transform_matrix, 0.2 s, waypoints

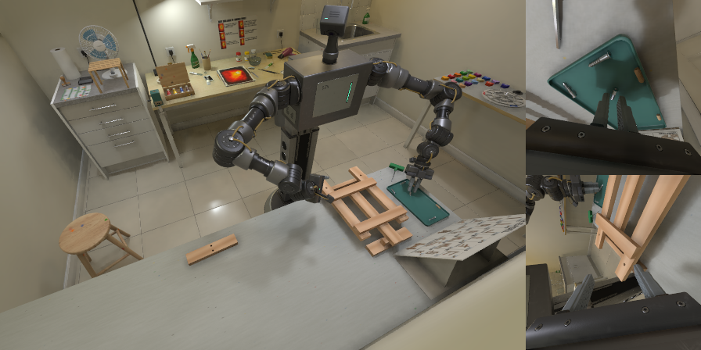R 408 -192 191, -28 77 -57, 50 -39 -77, 70. L 504 305 31, 33 -30 -89, 67 74 0, 15. Base. Camera 921 -689 975, -64 26 -73, 40 92 -2
right matrix: 0.819 0.501 -0.281 0.408 0.504 -0.393 0.769 -0.192 0.275 -0.771 -0.574 0.191; gripper: 0.070
left matrix: -0.661 0.673 0.331 0.504 0.602 0.740 -0.302 0.305 -0.448 0.000 -0.894 0.031; gripper: 0.015
base: 0.000 0.000 0.000

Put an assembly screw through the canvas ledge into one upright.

right matrix: 0.819 0.500 -0.280 0.409 0.502 -0.388 0.773 -0.192 0.278 -0.774 -0.569 0.191
left matrix: -0.651 0.683 0.331 0.503 0.611 0.730 -0.305 0.305 -0.450 0.004 -0.893 0.022
